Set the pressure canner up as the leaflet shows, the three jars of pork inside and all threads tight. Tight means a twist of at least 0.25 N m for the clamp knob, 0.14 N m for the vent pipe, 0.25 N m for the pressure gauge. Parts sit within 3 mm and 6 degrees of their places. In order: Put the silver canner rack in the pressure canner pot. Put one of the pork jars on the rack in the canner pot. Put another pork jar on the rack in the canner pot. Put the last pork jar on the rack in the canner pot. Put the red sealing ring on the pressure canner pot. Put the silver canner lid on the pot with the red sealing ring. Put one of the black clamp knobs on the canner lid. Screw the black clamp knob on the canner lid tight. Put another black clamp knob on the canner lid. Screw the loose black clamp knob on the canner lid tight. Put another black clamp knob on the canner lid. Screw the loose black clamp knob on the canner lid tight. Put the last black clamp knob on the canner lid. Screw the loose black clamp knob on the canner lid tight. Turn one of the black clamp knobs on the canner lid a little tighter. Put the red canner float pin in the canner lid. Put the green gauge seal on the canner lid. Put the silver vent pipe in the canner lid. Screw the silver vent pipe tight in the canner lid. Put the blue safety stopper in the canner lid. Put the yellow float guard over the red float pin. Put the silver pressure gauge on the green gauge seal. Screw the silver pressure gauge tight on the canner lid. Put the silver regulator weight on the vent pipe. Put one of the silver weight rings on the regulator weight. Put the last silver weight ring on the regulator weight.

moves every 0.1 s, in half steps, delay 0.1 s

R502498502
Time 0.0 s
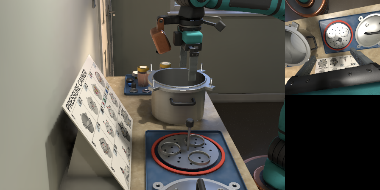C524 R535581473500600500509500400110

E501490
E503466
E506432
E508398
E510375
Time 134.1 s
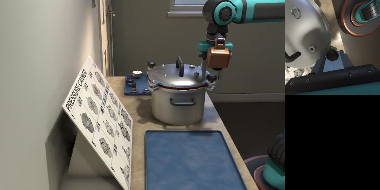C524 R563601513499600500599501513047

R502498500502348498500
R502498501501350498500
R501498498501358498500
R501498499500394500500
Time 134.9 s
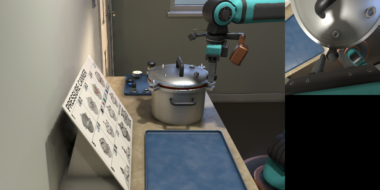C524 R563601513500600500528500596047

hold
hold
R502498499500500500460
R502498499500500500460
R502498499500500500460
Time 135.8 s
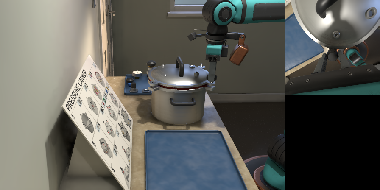C524 R563601513500600500536500593036

R502498499500634500500
R503498501498644501500
R503498500498648501500
R503498500499650502500
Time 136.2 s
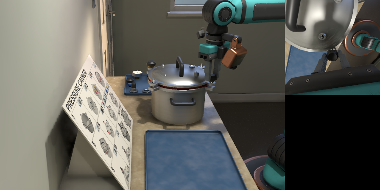C524 R563601513500600500588500548036

R503498499499650502500
R502496501499652502500
R502496500500650502500
R502496500500652502500
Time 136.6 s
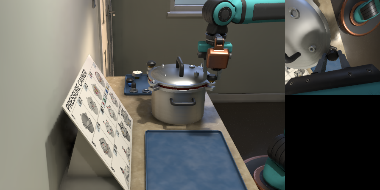C524 R563601513500600500596500472036

R502496501501650502500
R503496501499650503500
R503496500500650503500
R503496500500652503500
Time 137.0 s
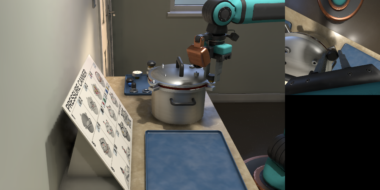C524 R563601513500600500549500413036

R503496499499652502500
R503496499500652500500
R502496500500650500500
R502496500500650500500
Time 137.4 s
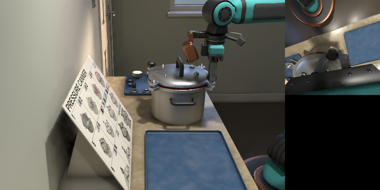C524 R563601513500600500473500404036

R502496499500650500500
R503496501500650500500
R503496500500650500500
R502496501500652500500
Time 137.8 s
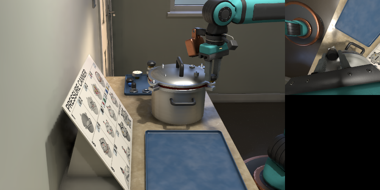C524 R563601513500600500413500450036

R502496501500652500500
R502496501500652500500
R502496500500650500500
R502496500500650500500
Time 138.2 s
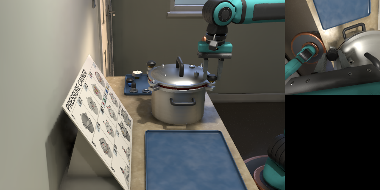C524 R563601513500600500403500526036

R502496501500650500500
R503496501500628500500
R501496502500586500500
hold
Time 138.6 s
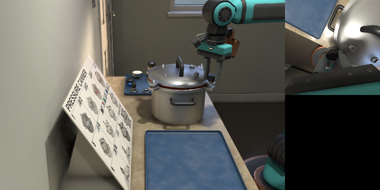C524 R563601513500600500442500581036

R502496501500518500500
hold
hold
hold
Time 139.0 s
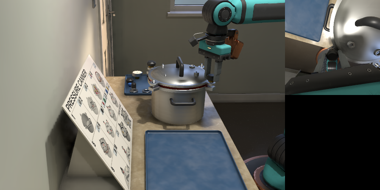C524 R563601513500600500448500586036

hold
R502496501500500500514
R502496501500500500511
hold
hold
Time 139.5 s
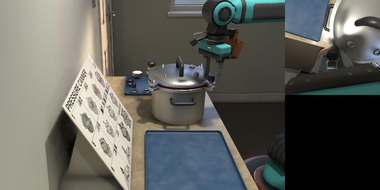C524 R563601513500600500448500586047

R502498501500476500500
R503498499500432500500
R503498499500388500500
R503498500500360500500
R503498500501348501500
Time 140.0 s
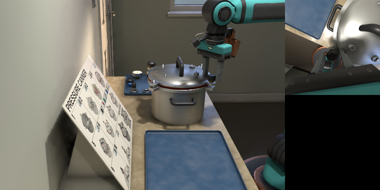C524 R563601513500600500423500564047

R503498501501344502500
R503498501501342502500
R502498502500340500500
R502498500500340500500
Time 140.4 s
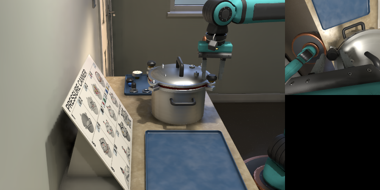C524 R563601513500600501401500489047

R502498500500340500500
R502498501500342500500
R503498500500342500500
R503498500500342500500
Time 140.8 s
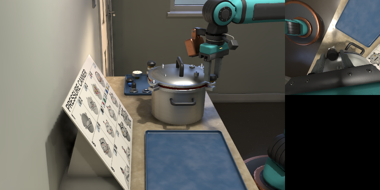C524 R563601513500600500441500419047

R502498499500340500500
R503498501500340500500
R502498502500340500500
R502498502500342500500
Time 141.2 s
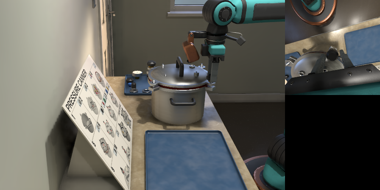C524 R563601513500600500519500402047

R502498501500342500500
R502498501500342500500
R500498500500340500500
R501498502500340500500
